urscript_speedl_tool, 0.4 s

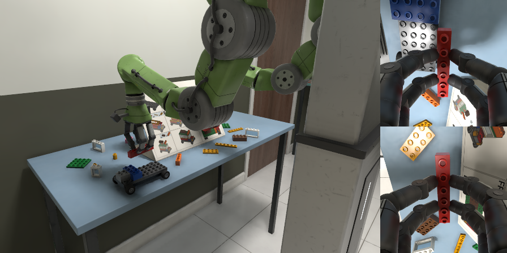R 93 312 994, 0 100 0, -70 0 72, 9, tips 18 -13 145, 18 13 146, -18 13 145, -18 -12 145. L -165 317 748, 3 100 1, -74 2 67, 9, tips 18 12 145, 18 -13 146, -18 -13 145, -18 13 145. Base. Camera 413, 0 31 95, 100 0 0

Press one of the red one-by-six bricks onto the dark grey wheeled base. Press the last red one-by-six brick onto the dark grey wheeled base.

speedl(in_tool([0.013, 0.010, -0.001, 0.00, 0.00, 0.00]), a=5) # right
rq_move(255) # right
set_thumb([0.000, 0.000, 0.000]) # right
set_index([0.000, 0.000, 0.000]) # right
set_middle([0.000, 0.000, 0.000]) # right
set_ring([0.000, 0.000, 0.000]) # right
speedl(in_tool([-0.010, -0.042, 0.042, 0.01, 0.09, 0.16]), a=5) # left
rq_move(255) # left
set_thumb([0.000, 0.000, 0.000]) # left
set_index([0.000, 0.000, 0.000]) # left
set_middle([0.000, 0.000, 0.000]) # left
set_ring([0.000, 0.000, 0.000]) # left
set_base([0.000, 0.000, 0.000])
